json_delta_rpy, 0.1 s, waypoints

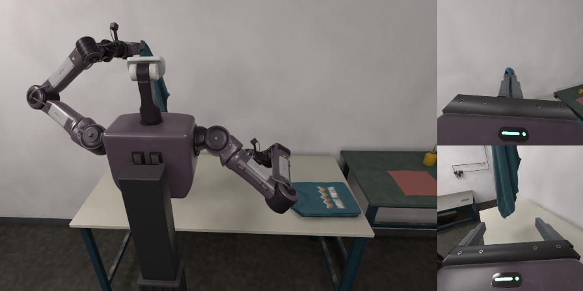R 357 -258 366, 37 90 -21, 93 -38 0, 110. L 472 136 877, 92 -37 -10, -37 -93 0, 4. Base. Camera -833 -305 1123, 86 7 -50, 7 -100 -3

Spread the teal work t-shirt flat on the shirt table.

{"right": {"position": {"x": 0.0, "y": 0.5, "z": 0.1}}, "left": {"position": {"x": 0.7, "y": -0.1, "z": 0.2}, "rotation": {"roll": -0.2, "pitch": -0.5, "yaw": -4.7}, "grip": 0.00}, "base": {"forward": -0.2, "left": -0.2, "turn_left": 0.0}}
